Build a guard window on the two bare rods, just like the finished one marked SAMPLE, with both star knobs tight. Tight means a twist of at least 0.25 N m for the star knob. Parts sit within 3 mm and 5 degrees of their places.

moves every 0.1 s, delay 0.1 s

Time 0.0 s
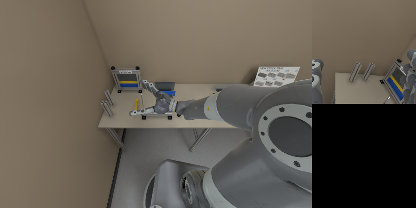C549 R474602349407507536531467589152t500408676i530590678m500590678r470590678e540522260

hold
Ri500503499r500503499
Ri500513494r500513494
Ri500520490r500520490
Ri500528483r500528483
Ri500522485r500522485
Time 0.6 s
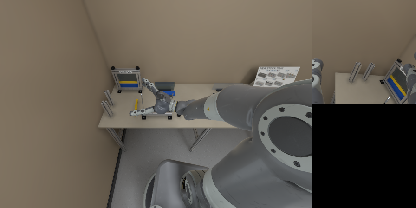C549 R474602349407507536531467589152t500408676i530610669m500590678r470610669e540522260

Ri500512491r500512491
Ri500506494r500506494
hold
Ri500503497r500503497
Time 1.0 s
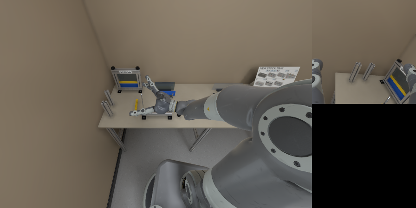C549 R474602349407507536531467589152t500407676i530621660m500590678r470621660e540522260

R498497502i500503497r500503497
R495492506i500503497r500503497
R488486514499501498500i500503497r500503497
R480480522497503495500t500501500i500505495m500499500r500505495
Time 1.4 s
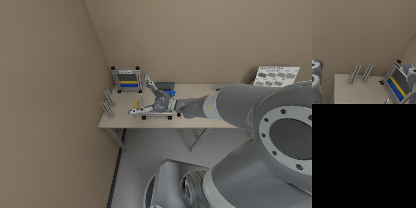C549 R472600351407507536531467589152t500407676i530619662m500590678r470619662e539522259

R473479528494504491500t500503501i500506495m500496501r500506495
R468480531491506488500t500512505i500503497m500481506r500503497
R465483533489509488500t500507500i500505495m500493500r500505495
R464488533489511488500t500507501i500503497m500496501r500503497
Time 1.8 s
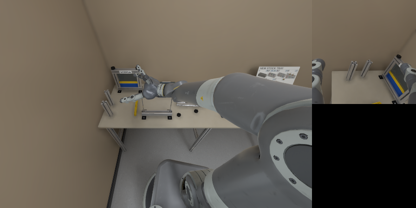C549 R459592364411524539533473590144t500413678i530620661m500580681r470620661e539522255

R465494531491511489500t500508502i500502499m500487502r500502499
R467499528492511490500t500500498i500505495m500500498r500505495
R469503525493511491500t500506498m500497497
R472505521494510492500t500505497m500500496
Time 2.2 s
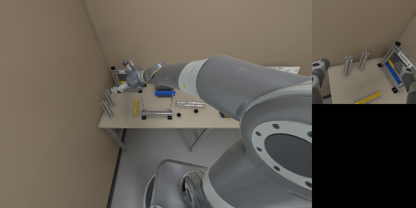C549 R444591377423544546542480588130t500419678i530622660m500573681r470622659e536522260

R476507518495508493500t500508498m500494498
R479508516496508494500t500508499m500491499
R479510514497508495500t500509499m500489499
R479511513497508495500t500508500m500489500
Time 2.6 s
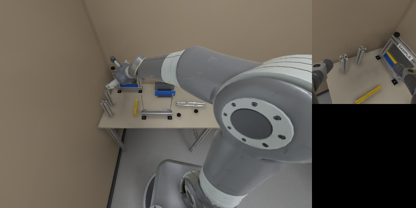C549 R434595385434555551551483584115t500428676i530624657m500567678r470624657e531524270

R480512513497508495500t500507500m500494500e475506512
R480514512497508494500t500506500m500494501e471507510
R479517512497509494500t500507500m500495500e468510511
R478521514497510494500t500508500m500488500e465512512
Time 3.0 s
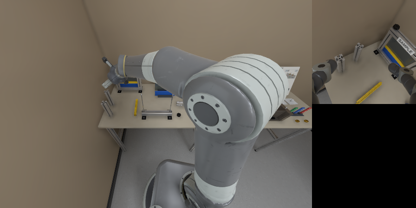C549 R424601391446563556560483578097t500437676i530624657m500557678r470624657e518528278

R476524514496511493500t500509500e460516512
R474527514496512494500t500509500m500495500e455520511
R472533515497512497500t500508500m500495500
R471539515496512500500t500507500
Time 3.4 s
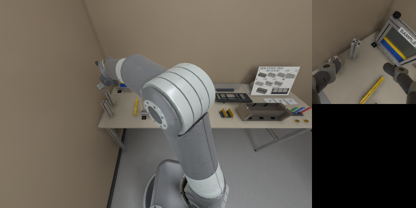C549 R413614398461571559571482568079t500446676i530624657m500548678r470624657e500536284

R472543515496512504500t500504500
R473544514496511507500t500504500
R475545513496509508500i500499501m500495499r500499501
R478544512496508508500t500509499i500497503m500486498r500497503
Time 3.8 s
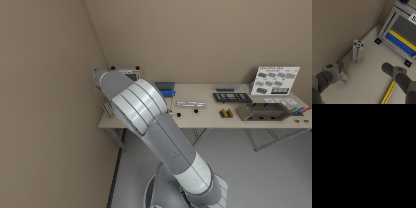C549 R401633404465572560582493557070t500451676i530624657m500544678r470624657e484550290

R481541511498506506500t500503500i500500501m500496500r500500501
R484535510499504504500t500501500i500501499m500504501r500501499
R490525508
R495516507
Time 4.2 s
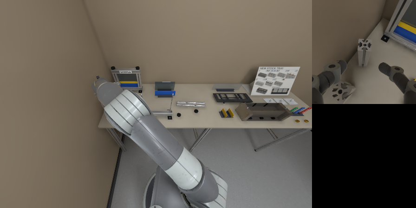C549 R394647408465572560586499551064t500454676i530624658m500541678r470624658e476559294

R498507504
hold
Rm500501500
hold
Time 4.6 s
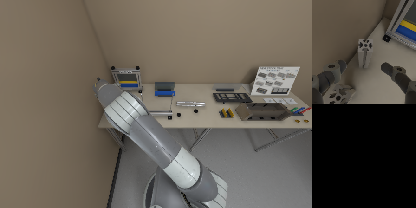C549 R393650410464571560586500551067t500454676i530624657m500544678r470624657e474563296

hold
hold
R499503503
R497508507
R495515513500501500500
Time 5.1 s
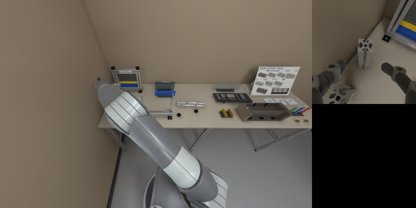C549 R393650410464571560586500551068t500454676i530624657m500545678r470624657e474563297

R492521518500502500500
R490525520
R489525521t500504500m500496500
R490521518t500505500m500495500
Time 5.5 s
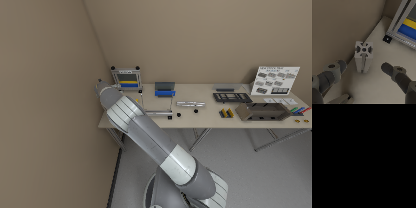C549 R389659417466572561587499550068t500454676i530624657m500545678r470624657e470574303

R492516514500500501500t500509500m500491500
R494511509t500512500m500488500
R497508506t500512500m500488500
R498504503t500513500m500488500
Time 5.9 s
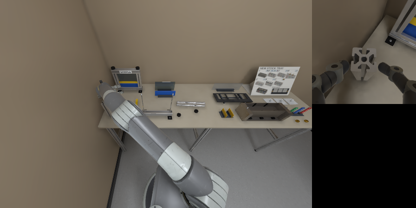C549 R386666424466572561587500550052t500461676i530624657m500536678r470624657e468586309

Rt500508498i500498502m500489497r500498502
Rt500517494i500496504m500474490r500496504
Rt500525489i500493506m500462482r500493506
Rt500525490i500492506m500464484r500492506
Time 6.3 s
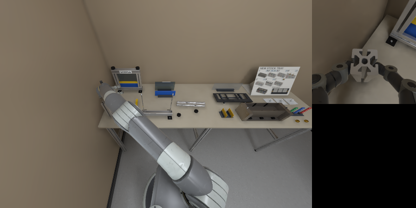C549 R385668425465572561587500550034t500470676i530623658m500527677r470623658e468588310

Rt500525490i500492506m500462482r500492506
R501498500t500525490i500492506m500461481r500492506
R501497499i500492505r500492505
Ri500492505r500492505
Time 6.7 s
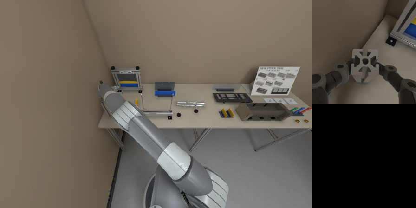C549 R385668425465572561587500550032t500471675i530614665m500527677r470614665e468588309

Ri500492505r500492505
Ri500492505r500492505
Ri500492505r500492505
R500494500i500491504r500491504
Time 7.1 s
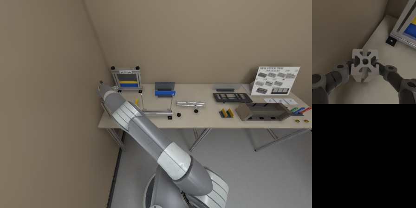C549 R385668425465572561587500550032t500471675i530603672m500527677r470603672e468588309

R500488500
R501479500
R501468499
R501465499
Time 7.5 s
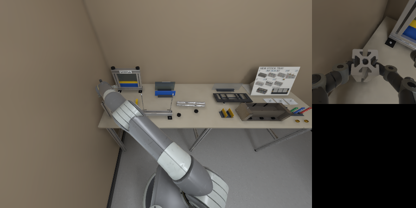C549 R385663425465572561587500550032t500471675i530595676m500527677r470595676e469586309

R501473499
R501485500
R501494500
hold
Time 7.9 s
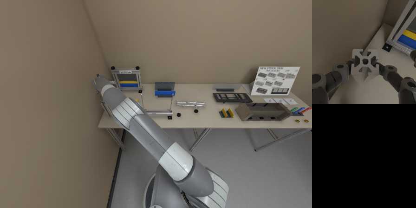C549 R385652425465572561587500550032t500471675i530595676m500527677r470595676e470581308

hold
R503493498
R508486496
R517476491
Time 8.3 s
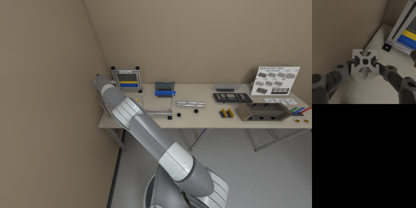C549 R386652424465572561587500550032t500471675i530595676m500527677r470595676e471580307

R525470486
R531465484
R535464483
R536465483
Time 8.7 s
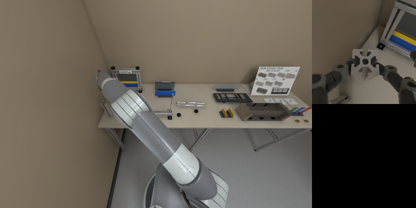C549 R395640420465571561587500550032t500471675i530595676m500526677r470595676e477564301

R537465482
R537466482
R538466483499502499500
R538466483499506499500
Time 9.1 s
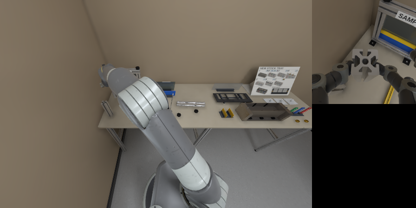C549 R411625412465571561587500550032t500471675i530595676m500526677r470595676e490546292

R538467483499510499500e518477471
R538468482500512499500
R539469483500514499500
R539470483499515499500
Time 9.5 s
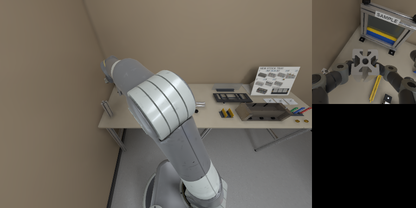C549 R430609403474571565593500536032t500471675i530595676m500526677r470595676e500534276

R539470484499516499500
R540471484500516499500
R542473484500515499500
R542476486500514499500
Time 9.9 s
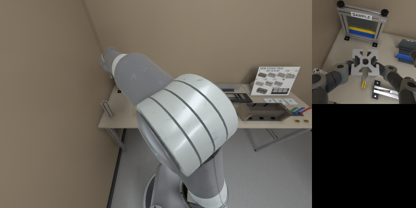C549 R448597396489571569599500515032t500471675i530595676m500526677r470595676e508528265

R541481488499513499500
R536491491499510499500e521493495
R529499494500507499500e519495498
R518506497e510498500
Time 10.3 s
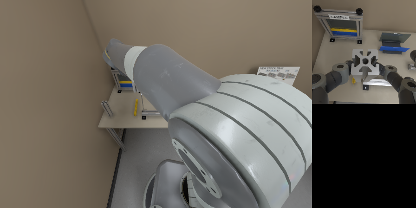C549 R463591392500572569600500500032t500471675i530595676m500526677r470595676e516525262

R508509499
R502506500
hold
hold
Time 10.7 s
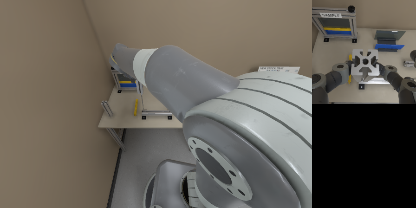C549 R468595391502572569600500497032t500471675i530595676m500526677r470595676e519525261

hold
hold
hold
R500500499
hold
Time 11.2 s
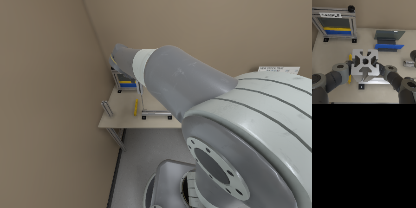C549 R468595391503572569600499497032t500471675i530595676m500526677r470595676e519525261

hold
hold
hold
R501501501
R502504502
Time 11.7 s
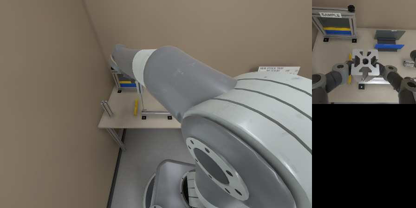C549 R468595391502572569600500497032t500471675i530595676m500526677r470595676e518525261

R502506501
R501507499
R500508499
R500509499
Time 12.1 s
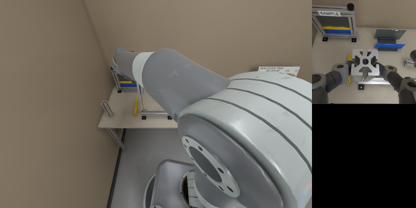C549 R468599391503572569600499497032t500471675i530595676m500526677r470595676e517525262

R500505500
hold
R501498499
hold
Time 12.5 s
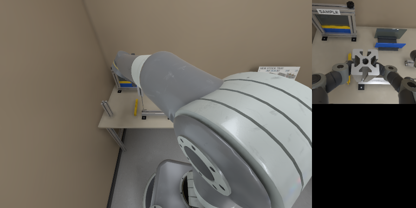C549 R468601392503572569600499497032t500471675i530595676m500526677r470595676e516525262

R500500499
R500505499
R500512500
R500524500500500499500
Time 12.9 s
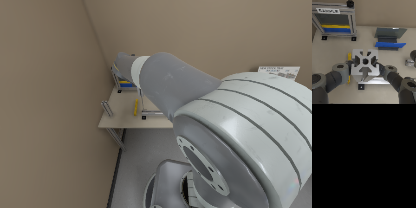C549 R468603391503572569600500497032t500471675i530595676m500526677r470595676e516525262

R500535500
R499541500
R500543499
R500545499t500525490i500499501m500460481r500499501
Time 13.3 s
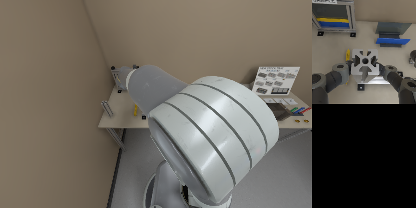C549 R468619392503572569600498497032t500471675i530595676m500526677r470595676e509528264

R500545499
R500545500
R500544500
R500540500
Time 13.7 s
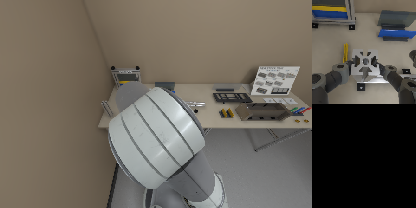C549 R468639392503572569600498497031t500472675i530594676m500527677r470594676e496534266

R500533500e469520502
R500524500e475517500
R499516500e484512501
R500510500e490508501
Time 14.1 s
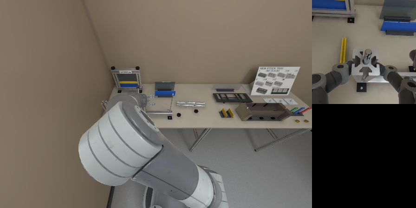C549 R468654392503572569600499497031t500472675i530594677m500527677r470594677e481543267

R500507500
R499504500
hold
R500500500
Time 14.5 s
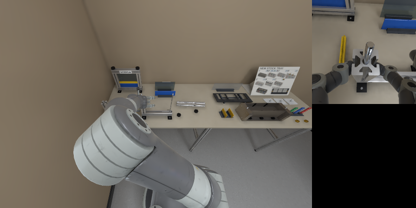C549 R468656392503572569600498497031t500472675i530594677m500527677r470594677e479545267

hold
R500501500t500520493m500468487
R500500501t500507498m500488497
Rt500499500m500501500
Rt500498500m500502500
Rt500497500m500502500
R500500500t500496500m500503500
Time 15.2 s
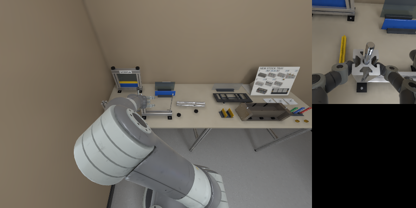C549 R468656392503572569600498497037t500470675i530594677m500530677r470594677e479545268

Rt500486500i500515492m500512500r500515492
Rt500484501i500517491m500517500r500517491
Rt500487501i500517490m500512500r500517490
Ri500516489r500516489
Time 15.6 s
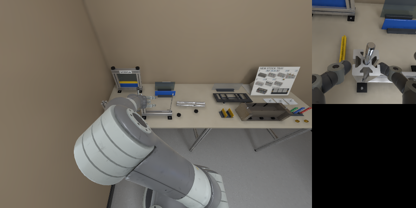C549 R468656392503572569600499497061t500458675i530608670m500542678r470608670e479545267

R500499500i500514490r500514490
R500493500i500511492r500511492
R501485500
R502473497498497499500i500502498r500502498
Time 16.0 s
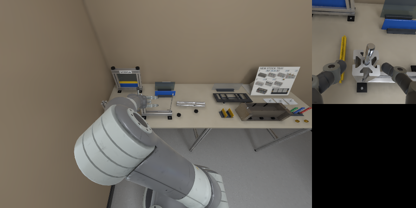C549 R468654392503572569600499497068t500453676i530624658m500545678r470624658e482543267

R502463495496493498500
R503461493494489497500i500503497r500503497
R502465492493486497500
R500468491492484497500
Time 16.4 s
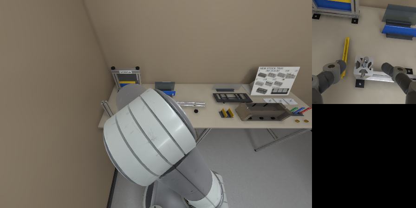C549 R468641389499575566600496507068t500453676i530622659m500545678r470622659e497533267

R498470489492484497500
R493472488493483498500
R487475487494482499500
R480482490494483499500
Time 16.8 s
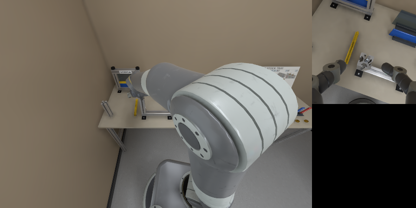C549 R466626384485583554593493535068t500453676i530622659m500545678r470622659e520525268

R474490493495483500500
R471498497495482500500
R471503500496482501500
R471507503496482502500
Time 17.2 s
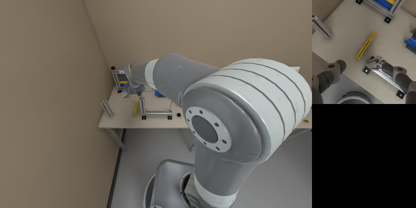C549 R456622381475586544583495556068t500453676i530622659m500545678r470622659e520526271

R471510504497482502500
R472512506498482502500
R473513507499482503500
R474513507499483504500
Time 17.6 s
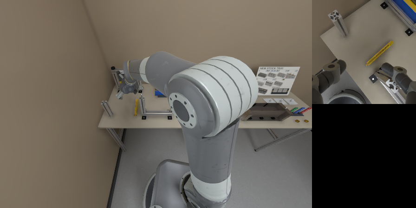C549 R442627383462587531562500579068t500453676i530622659m500545678r470622659e514531284

R474514508499483505500
R474515509500482505500
R475517509501483506500
R476517509501483506500
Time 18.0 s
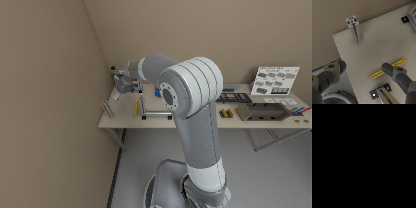C549 R431632386451585520541503591068t500453676i530622659m500545678r470622659e512536293

R476517509501483507500
R475518510502484508500
R475520510503485508500
R473522509503487506500
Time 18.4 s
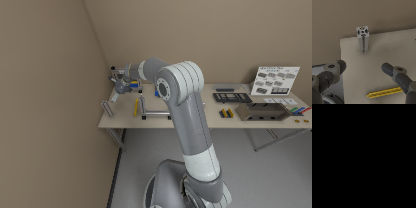C549 R420639389440580507516503599068t500453676i530622659m500545678r470622659e511545308

R473522509502490505500
R478519506502494504500
R487514503
R494506500
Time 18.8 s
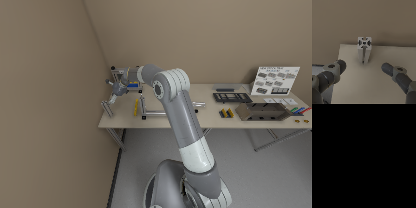C549 R409647392434575500500500600068t500453676i530622659m500545678r470622659e508556318

R498502500
R500501500500500500500
hold
hold
